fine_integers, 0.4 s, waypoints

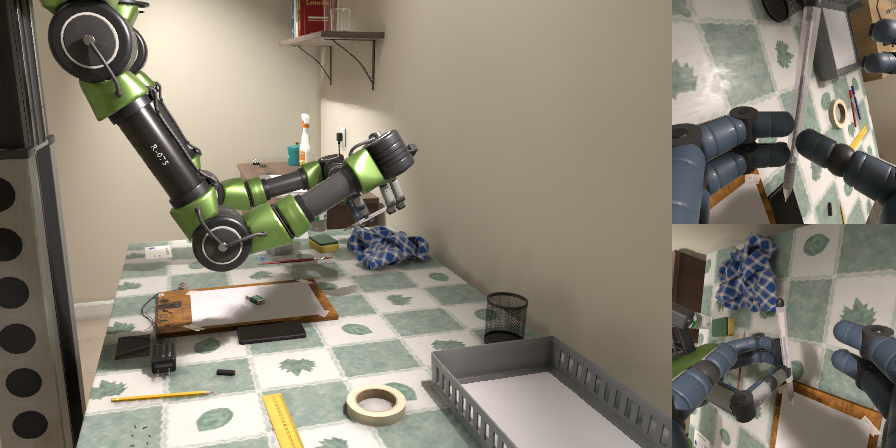R 641 -34 281, 36 62 -70, 22 -78 -58, 68, tips 0 -43 145, 12 43 146, -12 42 146. L 617 13 204, 24 -77 -59, -37 -64 67, 1, tips 0 16 129, 12 -2 130, -12 -2 130. Camera 201 -1233 552, 25 93 -26, 97 -26 0
64144,-3427,28077,-24125,-1161,-5562,6843,0,-4318,14546,1151,4274,14632,-1151,4196,14638,61742,1307,20422,22315,-3064,4890,143,0,1609,12854,1151,-246,13003,-1151,-242,13004

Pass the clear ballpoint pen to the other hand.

64405,-2757,27788,-24109,-1234,-5791,6500,0,-3980,14546,1152,3907,14631,-1152,3863,14639,61760,1288,20423,22312,-3062,4887,0,0,1377,12704,1151,-60,12888,-1151,-51,12885
